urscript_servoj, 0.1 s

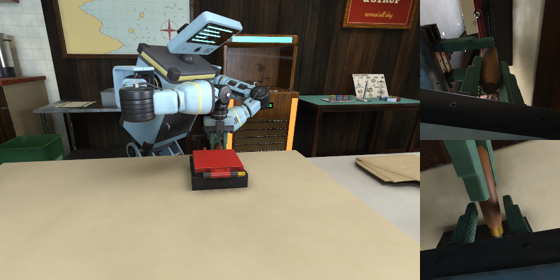R joints 118 42 -89 123 89 -91 -52, 420 -157 50, 0 0 -100, 74 67 0, 38. L joints 111 4 -127 122 -34 -81 -174, 396 -131 47, 68 -73 0, 25 23 -94, 24. Torso joints 371. Base. Camera 901 -883 373, -55 77 -32, 81 59 0
servoj([2.0598, 0.7409, -1.5494, 2.1389, 1.5500, -1.5825, -0.9103]) # right
rq_move(168) # right
servoj([1.9378, 0.0736, -2.2136, 2.1267, -0.5880, -1.4192, -3.0323]) # left
rq_move(198) # left
set_torso([0.371])
set_base([0.000, 0.000, 0.0000])

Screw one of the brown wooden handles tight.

servoj([1.9498, 0.0673, -2.2202, 2.1281, -0.5785, -1.4221, -3.0291]) # left
rq_move(205) # left
set_base([0.000, 0.000, -0.0003])
